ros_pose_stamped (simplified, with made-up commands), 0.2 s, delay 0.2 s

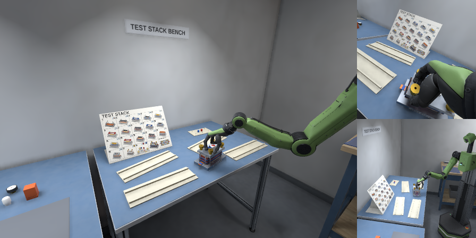R 633 -190 111, 13 25 -96, 89 -46 0, 38, tips 15 21 124, 24 72 125, 8 74 125, -10 42 61. Base. Camera 540 612 559, 31 -89 -32, -94 -33 1
pose: {position: {x: 0.6329, y: -0.1897, z: 0.1115}, orientation: {x: -0.846, y: -0.514, z: -0.121, w: 0.073}}
gripper: {position: 0.0377}
thumb: {thumb_x: 0.0151, thumb_y: 0.0206, thumb_z: 0.1240}
index: {index_x: 0.0239, index_y: 0.0724, index_z: 0.1251}
middle: {middle_x: 0.0078, middle_y: 0.0742, middle_z: 0.1251}
ring: {ring_x: -0.0099, ring_y: 0.0419, ring_z: 0.0614}
base: {forward: 0.0000, left: 0.0000, turn_left: 0.000}

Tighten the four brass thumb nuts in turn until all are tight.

pose: {position: {x: 0.6332, y: -0.1888, z: 0.1217}, orientation: {x: -0.846, y: -0.515, z: -0.120, w: 0.073}}
gripper: {position: 0.0362}
thumb: {thumb_x: 0.0147, thumb_y: 0.0211, thumb_z: 0.1240}
index: {index_x: 0.0239, index_y: 0.0715, index_z: 0.1251}
middle: {middle_x: 0.0066, middle_y: 0.0726, middle_z: 0.1252}
ring: {ring_x: -0.0099, ring_y: 0.0399, ring_z: 0.0654}
base: {forward: 0.0000, left: 0.0000, turn_left: -0.001}
